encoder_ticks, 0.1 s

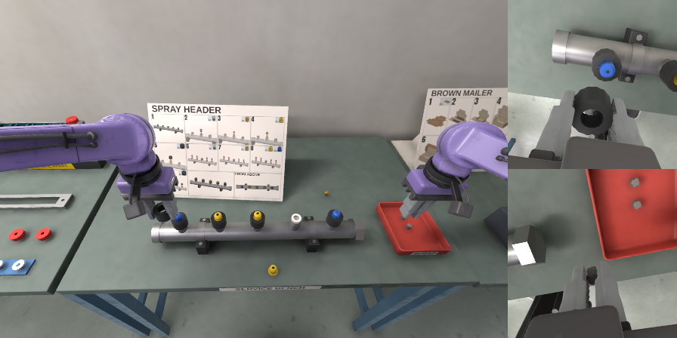R joints 141 75 39 111 -47 -103 62, 450 -379 150, 0 1 -100, 0 -100 -1, 11. L joints 148 45 37 120 -35 -82 74, 426 205 182, 0 0 -100, 0 -100 0, 36. Torso joints 725. Base. Head 0 46. Camera 131 0 623, 70 0 -72, 0 -100 0
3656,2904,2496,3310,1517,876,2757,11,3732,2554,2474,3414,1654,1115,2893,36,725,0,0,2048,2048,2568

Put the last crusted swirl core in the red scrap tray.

3634,2966,2469,3259,1448,894,2660,0,3732,2554,2474,3414,1654,1114,2893,0,725,0,0,2048,2048,2568
